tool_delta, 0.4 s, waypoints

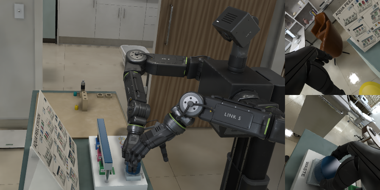R 49 747 1092, 0 100 2, -13 2 -99, 46, tips 13 11 105, 20 68 105, 5 70 105, -8 34 49, -18 34 44. L 78 547 834, 0 100 0, 98 0 22, 81, tips 13 10 103, 18 -89 104, 3 -90 105, -11 -90 102, -24 -88 86. Base. Camera 836, 4 39 92, 99 -11 0

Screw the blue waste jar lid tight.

R500500500498501604485t501514498i499492499m500490498r500501499l500501499 L501500500500500500500 B500500500
